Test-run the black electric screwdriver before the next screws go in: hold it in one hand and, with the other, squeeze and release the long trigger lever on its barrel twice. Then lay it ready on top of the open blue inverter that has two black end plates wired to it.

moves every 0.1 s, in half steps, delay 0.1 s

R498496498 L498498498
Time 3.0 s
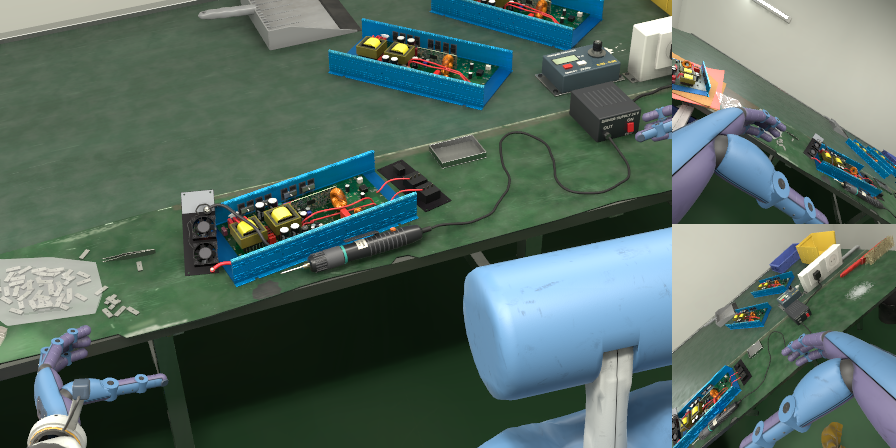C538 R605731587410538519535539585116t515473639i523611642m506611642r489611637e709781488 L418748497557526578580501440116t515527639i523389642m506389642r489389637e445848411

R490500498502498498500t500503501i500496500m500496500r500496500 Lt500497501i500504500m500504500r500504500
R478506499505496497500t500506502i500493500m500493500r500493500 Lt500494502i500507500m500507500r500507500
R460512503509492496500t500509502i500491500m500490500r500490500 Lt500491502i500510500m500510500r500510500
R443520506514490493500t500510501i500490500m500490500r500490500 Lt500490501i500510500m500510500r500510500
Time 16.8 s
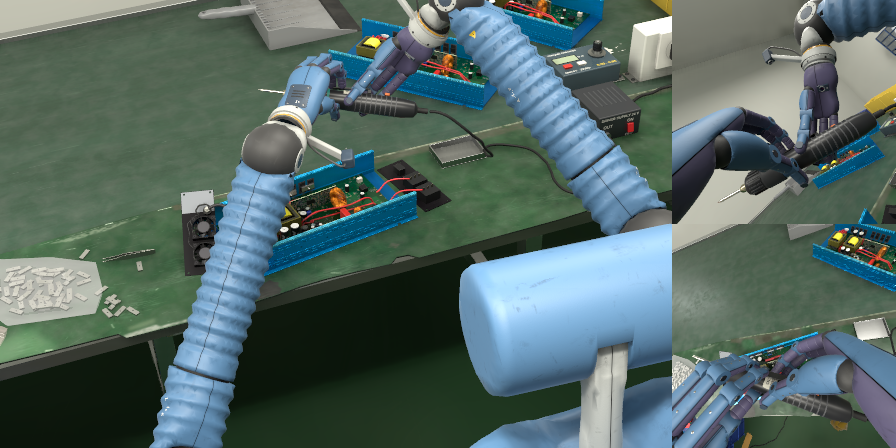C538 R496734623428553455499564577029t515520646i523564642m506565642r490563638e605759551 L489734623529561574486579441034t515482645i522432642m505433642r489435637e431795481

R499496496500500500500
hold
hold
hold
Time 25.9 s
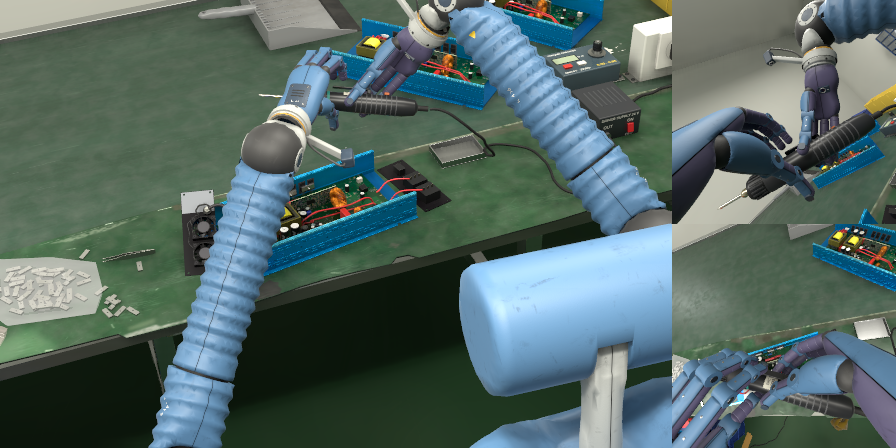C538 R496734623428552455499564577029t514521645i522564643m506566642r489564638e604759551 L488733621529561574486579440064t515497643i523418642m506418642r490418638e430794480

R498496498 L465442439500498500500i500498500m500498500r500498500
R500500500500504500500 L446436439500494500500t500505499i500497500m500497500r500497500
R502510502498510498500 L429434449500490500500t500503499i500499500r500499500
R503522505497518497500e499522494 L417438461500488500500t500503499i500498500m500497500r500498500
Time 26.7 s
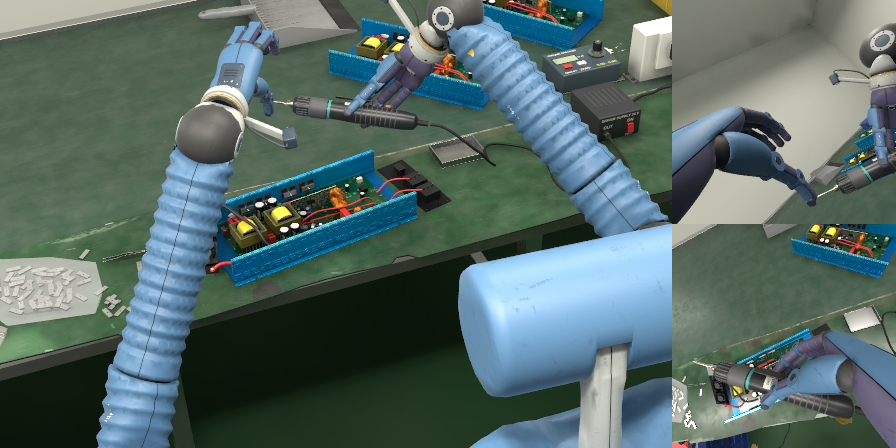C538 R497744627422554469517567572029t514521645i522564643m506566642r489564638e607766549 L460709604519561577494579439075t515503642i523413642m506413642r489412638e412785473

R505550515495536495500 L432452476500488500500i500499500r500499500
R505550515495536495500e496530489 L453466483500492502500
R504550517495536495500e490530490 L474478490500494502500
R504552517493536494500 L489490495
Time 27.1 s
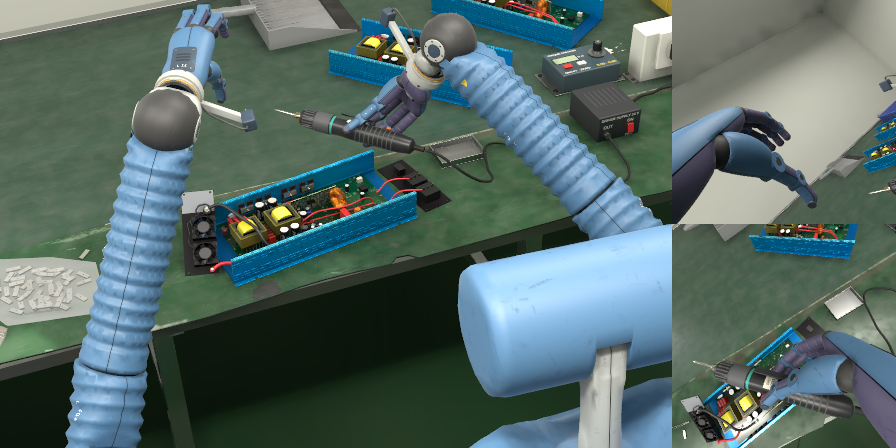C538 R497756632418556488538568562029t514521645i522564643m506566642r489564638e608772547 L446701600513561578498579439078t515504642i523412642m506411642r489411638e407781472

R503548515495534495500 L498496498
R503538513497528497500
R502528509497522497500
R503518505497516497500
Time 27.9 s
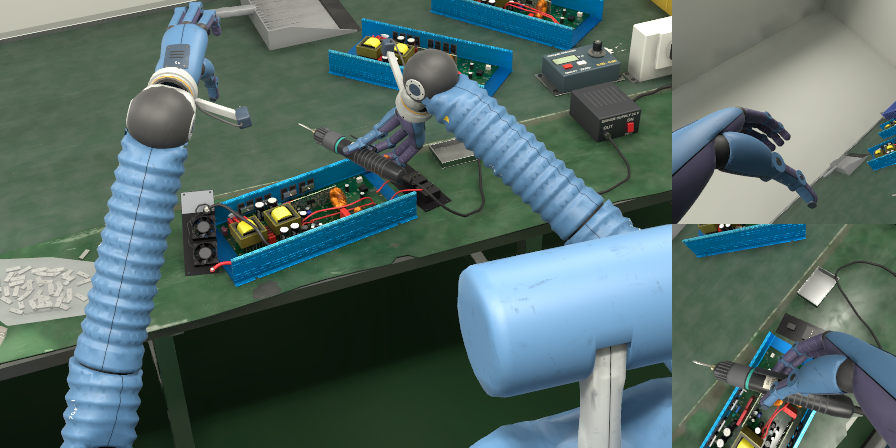C538 R498769638420559509556569545029t514521645i523564643m506566642r489564638e607776546 L445701600512561578498579439078t515504642i523412642m506411642r489411638e407781472

hold
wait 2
L502496498
R504492499
hold
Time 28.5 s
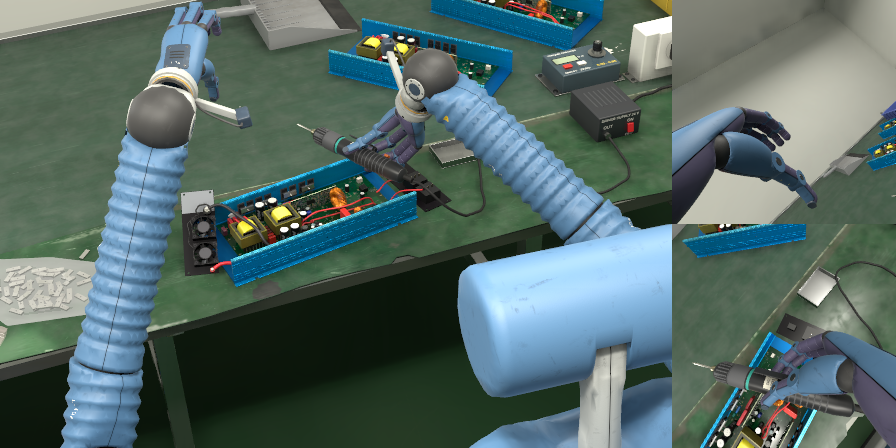C538 R498769638420559509556569545029t514521645i523564643m506566642r489564638e607776546 L445701600512561578498579439078t515504642i523412642m506411642r489411638e408781472

hold
hold
R503504497499502504500
R503514497497504505500
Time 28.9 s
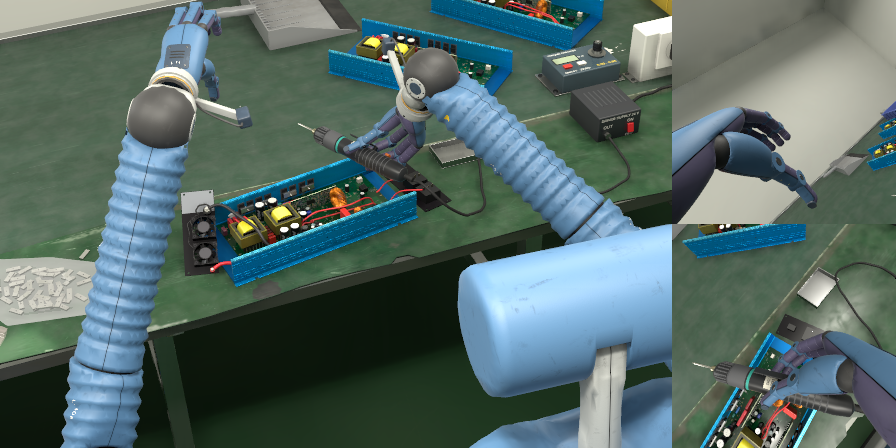C538 R498770638420559509556570545029t514521645i523564643m506566642r489564638e608777545 L445701600512561578498579439078t515504642i523412642m506411642r489411638e408781472

R505530497492504508500
R502538498491506512500e493536484
R504536499494506509500e493534484
R503524497497502505500
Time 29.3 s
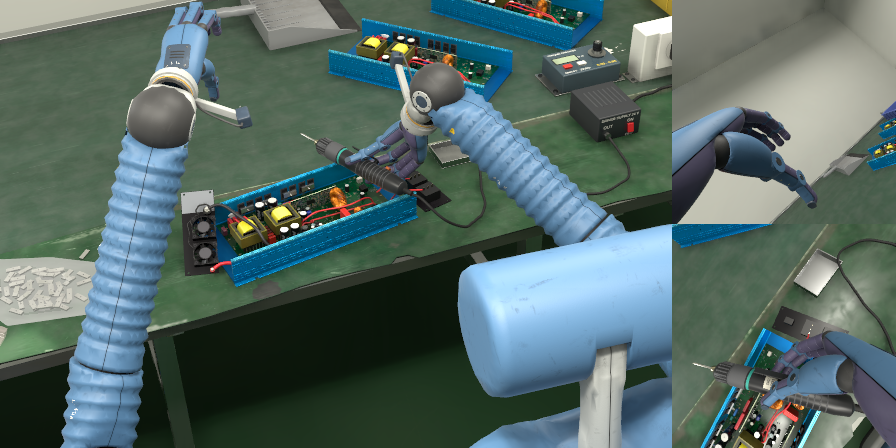C538 R498778638416554509553576539029t514521645i523564643m506566642r489564638e608783543 L445701600512561578498579439078t515504642i523412642m506411642r489411638e408781472

R502512498 L503494497
R502510498
L502496498
hold
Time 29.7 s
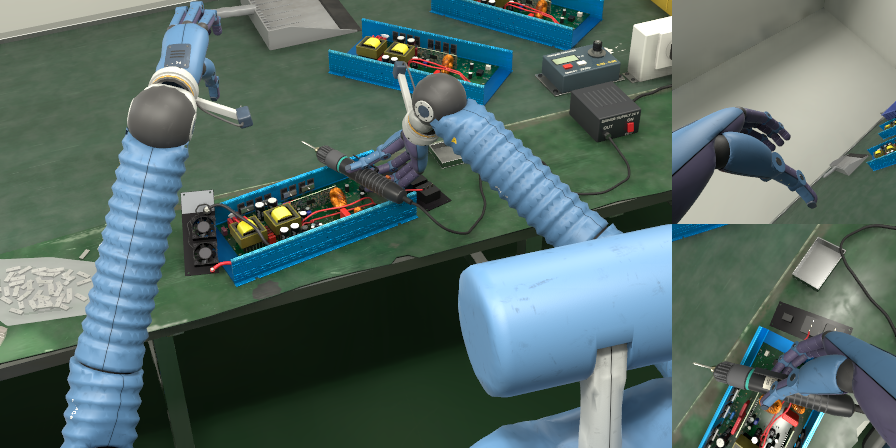C538 R498780638416553509552576538029t514520645i523564643m506565642r489563638e608785542 L445701600512561578498579439078t515504642i523412642m506411642r489411638e408780472

hold
R500502498t501514500i499492498m500495498r500497499
Rt500501500i500501500m500500501r500501500
Rt499500500m500501500
Rt500501500i500501500m500501500r500501500
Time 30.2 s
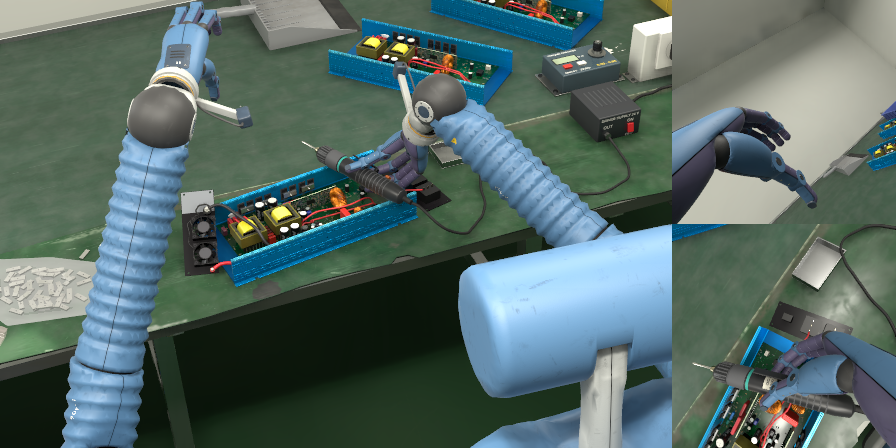C538 R498780638416553509552576538032t515518645i523565643m507566643r489564638e608785542 L445701600512561578498579439078t515504642i523412642m506411642r489411638e408781472

Rt500501500i500501500m500501499r500501500
Rt500501500i500502500m500502500r500502500
Rt500498500i500505500m500505500r500505500
Rt500492500i500509500m500508500r500511500
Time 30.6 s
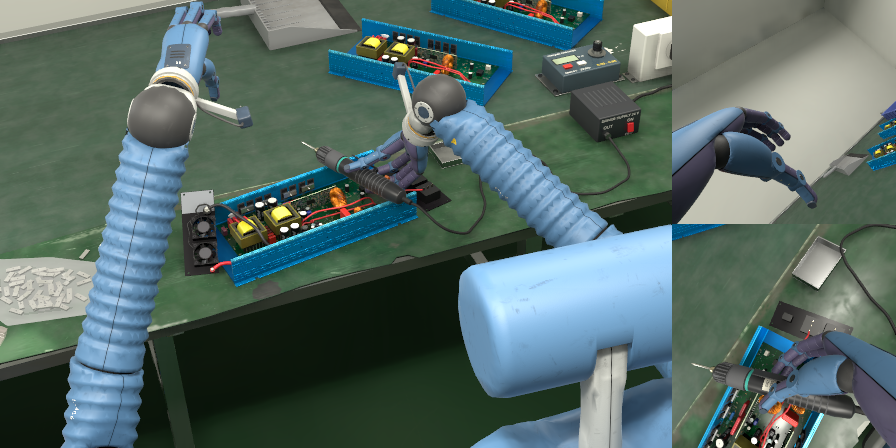C538 R498781638416553509552576538037t514515645i523567643m507568642r489566638e608785542 L445701600512561578498579439078t515504642i523412642m506411642r489411638e408781472

Rt501491499
Rt501493499r501505499
Rt500499499
hold
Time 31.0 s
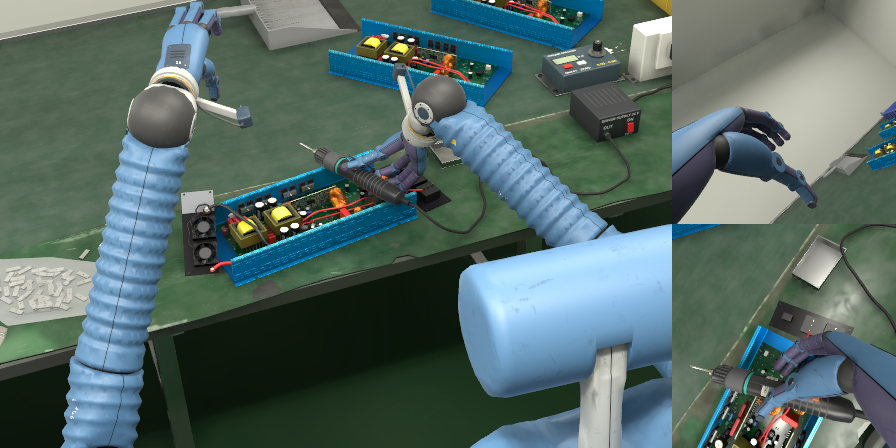C538 R498781638416553509552576538054t515506644i523575643m507575642r489575637e608785542 L445701600512561578498579439078t515504642i523412642m506411642r489411638e408781472

R506492499t500501500r500501500
R514488501
R530476505t500498500i500502500m499502500r500503500
R543462508
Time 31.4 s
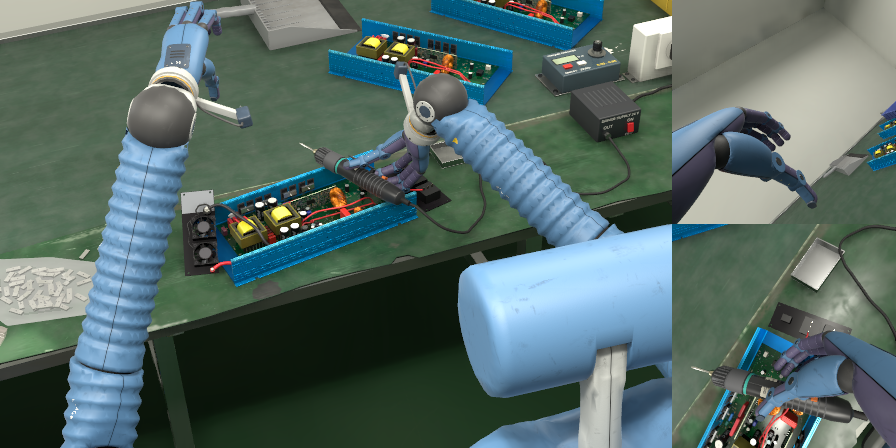C538 R500780638416553509552576538053t515507644i523575643m507575642r490576637e610784542 L445701600512561578498579439078t515504642i523412642m506411642r489411638e408781472

R557450503500498500500t500497499i500503499m500503500r500503500
R566444490500494500500t500497499i500503499m500503500r500503500e536486504
R568440479500488500500i500503500m500503500e541490501
R569436468500486500500t500495499i500505500m500504500r500504500e545488502
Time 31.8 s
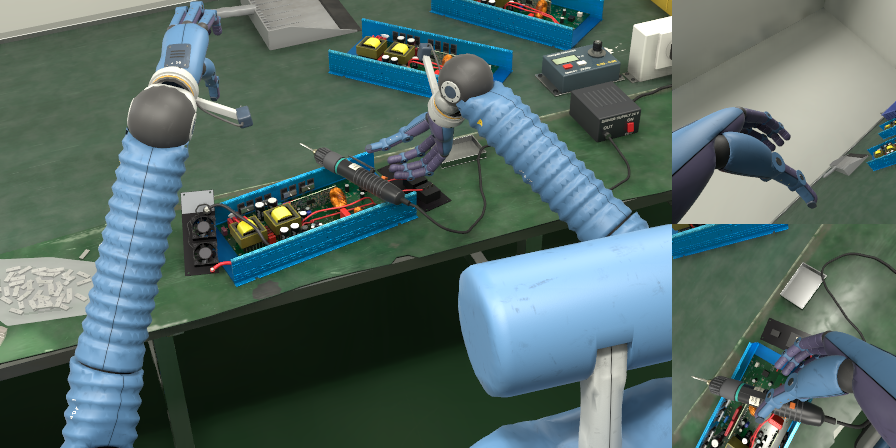C538 R512770637415553507551576540059t515505643i523579642m506579642r490580637e619781543 L445701600512561578498579439078t515504642i523412642m506411642r489411638e408780472

R568436462500484500500t500496499i500502500m500502500r500502500e549488501
R570434461500484500500t500494499i500504500m500504500r500505500e549486501
R568438462500486500500t500497499i500501500m500502500r500502500e543484499
R559442466500486500500t500495499i500505500m500505500r500504500e543478499
